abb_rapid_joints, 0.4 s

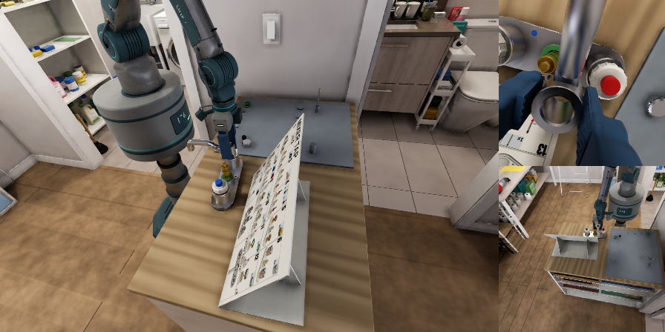R joints 26 35 118 0 27 -31, 453 -210 125, -1 0 -100, -9 100 0, 39. Torso joints 305. Base. Camera 694 -761 615, -23 68 -70, 97 24 -8
MoveAbsJ [26.4,35.0,118.0,-0.3,27.1,-31.1], vmax, fine, tool0;
g_MoveTo 39.3;
Set_torso [305.0];
Set_base [0.0,0.0,0.0];

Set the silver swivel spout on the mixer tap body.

MoveAbsJ [28.7,35.1,117.8,-0.7,27.4,-33.1], vmax, fine, tool0;
g_MoveTo 29.5;
